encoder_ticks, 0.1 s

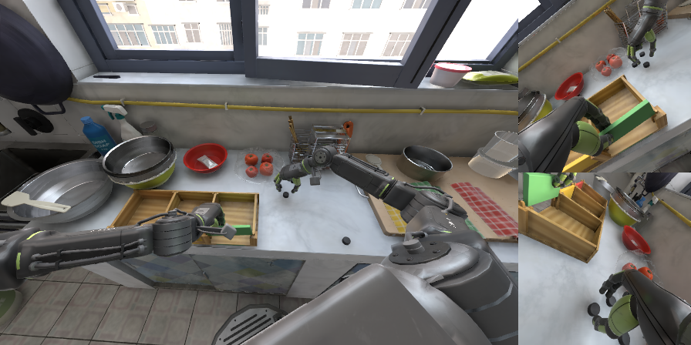R joints 24 61 -30 93 85 -58 -37, 469 -336 48, 0 1 -100, 68 73 0, 39, tips 15 20 124, 24 74 125, 6 74 125, -10 40 66, -22 39 60. L joints 82 25 -104 123 34 -66 86, 386 -32 107, -1 -11 -99, -88 47 -5, 3, tips 15 -36 125, 23 -54 125, 6 -54 125, -10 -43 56, -22 -42 51. Torso joints 422. Base. Head -25 45. Camera 97 -35 614, 64 -30 -71, -42 -91 0
2320,2741,1708,3109,3014,1394,1630,39,15,20,124,24,74,125,6,74,125,-10,40,66,-22,39,60,2981,2338,862,3451,2438,1297,3029,3,15,-36,125,23,-54,125,6,-54,125,-10,-43,56,-22,-42,51,422,0,0,2048,1765,2560

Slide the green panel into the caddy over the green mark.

2320,2742,1708,3109,3015,1394,1630,39,14,20,124,24,74,125,6,75,125,-10,40,65,-21,39,60,2985,2338,861,3451,2449,1305,3017,0,20,-64,112,20,-39,119,5,-42,119,-10,-44,56,-21,-41,52,422,0,0,2048,1765,2560
